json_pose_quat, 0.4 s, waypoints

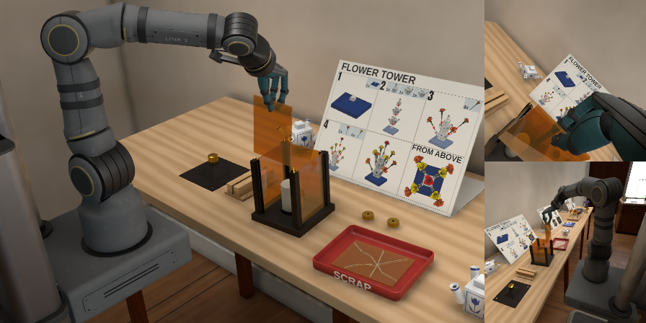R 411 -130 307, 1 9 -100, 99 11 2, 0, tips 12 30 105, 20 42 106, 4 43 106. Base. Camera -400 -1030 793, 55 70 -45, 75 -66 -10
{"arm": {"position": [0.411, -0.130, 0.307], "rotation": [0.028, -0.667, -0.744, -0.036], "gripper": 0.000, "thumb": [0.012, 0.030, 0.105], "index": [0.020, 0.042, 0.106], "middle": [0.004, 0.043, 0.106]}, "base": [0.000, 0.000, 0.000]}

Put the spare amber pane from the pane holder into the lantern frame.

{"arm": {"position": [0.410, -0.129, 0.296], "rotation": [0.027, -0.670, -0.741, -0.043], "thumb": [0.013, 0.044, 0.100], "index": [0.019, 0.038, 0.104], "middle": [0.004, 0.037, 0.103]}}
